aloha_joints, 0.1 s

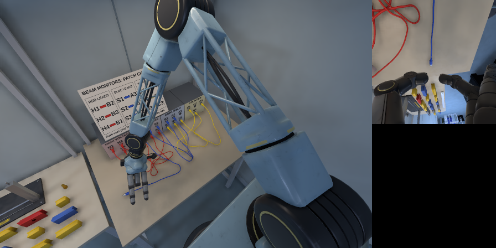R joints 13 61 27 117 -36 7 -129, 588 194 139, -1 33 -94, -97 24 9, 22, tips 0 -24 157, 30 121 160, 0 21 160, -30 123 158. Torso joints 817. Camera 142 217 952, 51 -42 -75, -64 -77 0
[0.223, 1.059, 0.474, 2.037, -0.620, 0.121, -2.246, 0.14, 0.000, -0.024, 0.157, 0.030, 0.121, 0.160, 0.000, 0.021, 0.160, -0.030, 0.123, 0.158, 0.817]

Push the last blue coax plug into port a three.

[0.167, 1.064, 0.464, 2.021, -0.600, 0.080, -2.201, 0.16, 0.000, -0.025, 0.158, 0.030, 0.125, 0.158, 0.000, 0.022, 0.160, -0.030, 0.125, 0.157, 0.817]
